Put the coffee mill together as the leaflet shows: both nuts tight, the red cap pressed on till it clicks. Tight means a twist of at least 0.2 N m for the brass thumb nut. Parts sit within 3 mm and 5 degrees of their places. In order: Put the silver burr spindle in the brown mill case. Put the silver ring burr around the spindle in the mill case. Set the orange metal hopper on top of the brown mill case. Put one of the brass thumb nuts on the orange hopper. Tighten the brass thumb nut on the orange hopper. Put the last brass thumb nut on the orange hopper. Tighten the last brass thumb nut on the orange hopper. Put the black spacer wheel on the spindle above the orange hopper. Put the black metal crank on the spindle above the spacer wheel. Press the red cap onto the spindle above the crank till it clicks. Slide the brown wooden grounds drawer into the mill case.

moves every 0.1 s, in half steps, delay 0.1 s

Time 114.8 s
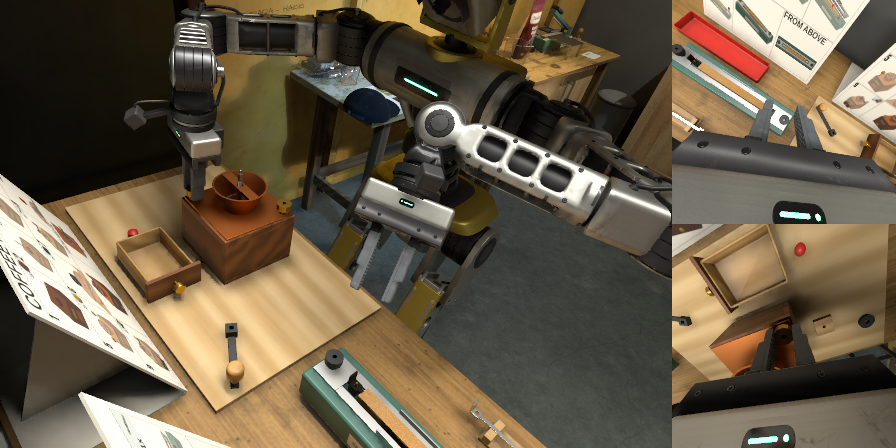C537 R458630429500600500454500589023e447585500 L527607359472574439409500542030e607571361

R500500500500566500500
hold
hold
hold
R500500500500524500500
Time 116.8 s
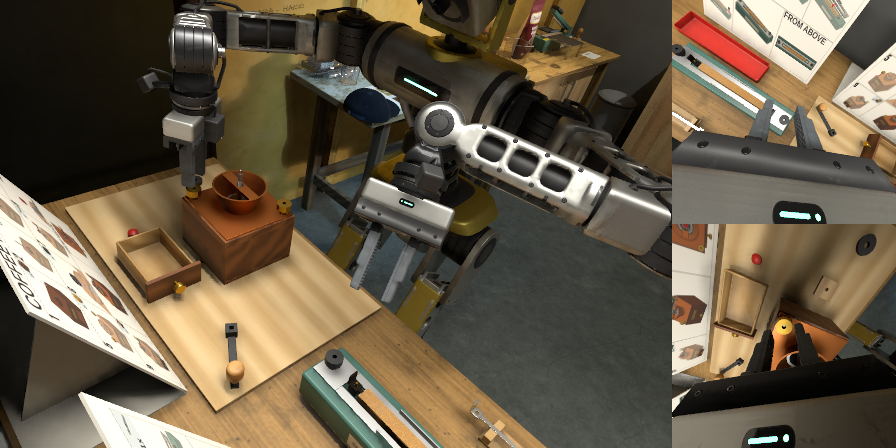C537 R458621429499600500519500598030e447582499 L527607359472574439409500542030e607571361

R487504547501456513500e493490551
R482522566501440517500
R480536577497430519500
R480542577495424519524
R480544577492422518500
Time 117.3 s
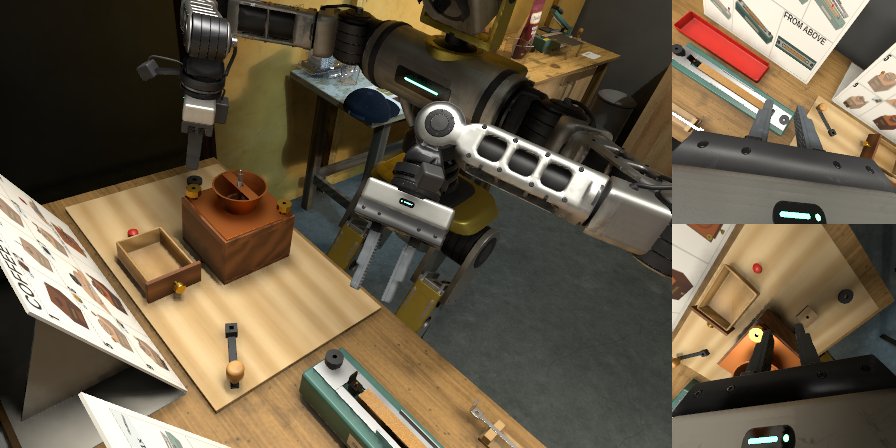C537 R454623443488599496475501597030e446579514 L527607359472574439409500542030e607571361

R481544575490422517500
R485546573485422517500
R486548571485420515500
R489548567483422511500
R491550562482426508500
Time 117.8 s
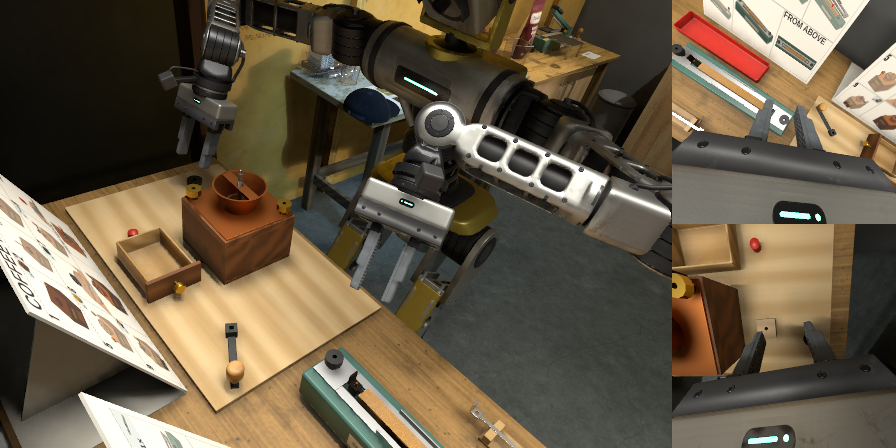C537 R450635463483595473417501556054e456583549 L527607359472574439409500542030e607571361

R493548551483436507500
R496542536486448504500e538492545
R498532520490468502500e519500520
R499520507496486502500
R500510500
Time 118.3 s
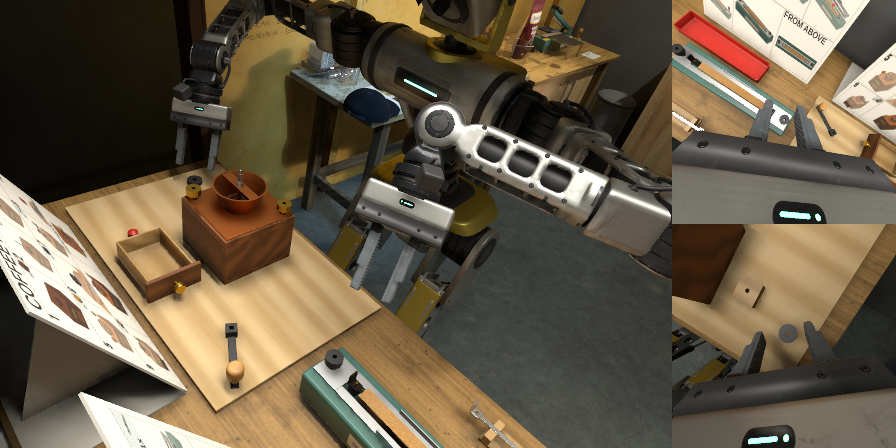C537 R448647475497589455400500507054e469580567 L527607359472574439409500542030e607572361

R500504500500498500500
hold
R500500500
hold
hold
R499506498
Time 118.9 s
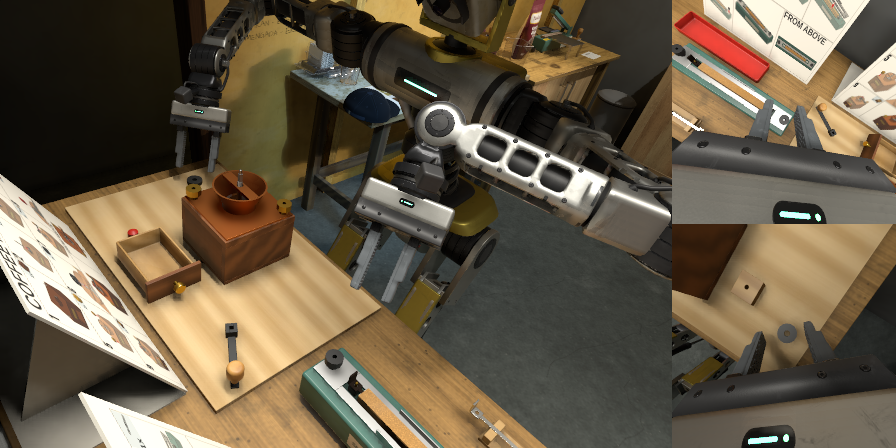C537 R448648475498589455400500505054e469580567 L527607359472574439409500542030e607572361

R498514496
R498526496
R498530496
R497526499
R500518500
